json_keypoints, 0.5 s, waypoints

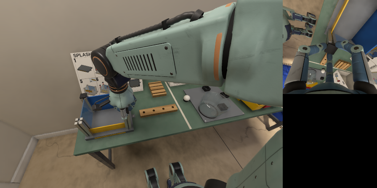R 322 210 182, 3 -2 -100, 100 -7 3, 27, tips 0 -18 145, 22 13 146, -19 10 146. Base. Head -12 48. Camera 61 194 574, 65 -14 -74, -21 -98 0
{"arm": {"points": [318.6, 212.9, 302.3, 298.6, 211.7, 181.6, 345.9, 208.5, 183.1], "thumb": [0.0, -18.0, 144.9], "index": [22.0, 12.8, 146.0], "middle": [-19.3, 10.1, 145.7]}, "base": [0.0, 0.0, 0.000], "head": [-0.208, 0.838]}

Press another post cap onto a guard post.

{"arm": {"points": [318.8, 211.4, 297.0, 306.2, 209.7, 176.6, 338.4, 207.5, 177.6], "thumb": [0.0, -15.6, 143.9], "index": [9.0, 9.8, 141.1], "middle": [-6.4, 7.7, 140.8]}, "base": [0.0, -0.1, 0.000], "head": [-0.205, 0.838]}
